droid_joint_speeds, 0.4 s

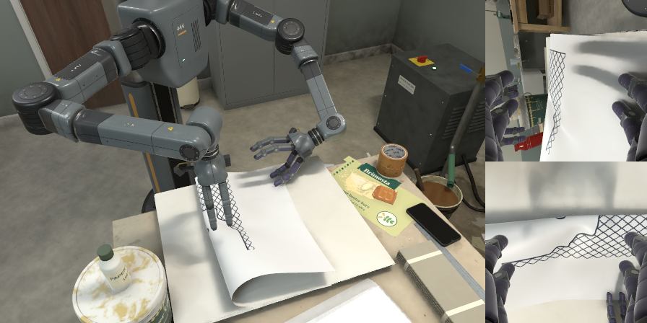R joints 102 94 -106 108 -92 86 61, 479 -446 190, -1 0 -100, -69 72 1, 151, tips 22 -88 176, 22 88 176, -22 88 176, -22 -87 176. L joints 75 10 -115 53 -18 78 62, 517 -176 115, -65 -62 -43, 31 30 -90, 140, tips 22 79 176, 22 -80 176, -22 -80 176, -22 79 176. Torso joints 640. Camera 925 -1021 967, -38 64 -66, 88 47 -5

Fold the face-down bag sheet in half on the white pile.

[-0.07, -0.32, 0.07, -0.70, 0.11, -0.02, -0.38, 0.00, 0.000, 0.000, 0.000, 0.000, 0.000, 0.000, 0.000, 0.000, 0.000, 0.000, 0.000, 0.000, 0.00, 0.00, 0.00, 0.00, 0.00, 0.00, 0.00, 0.04, 0.000, 0.000, 0.000, 0.000, 0.000, 0.000, 0.000, 0.000, 0.000, 0.000, 0.000, 0.000, 0.000]
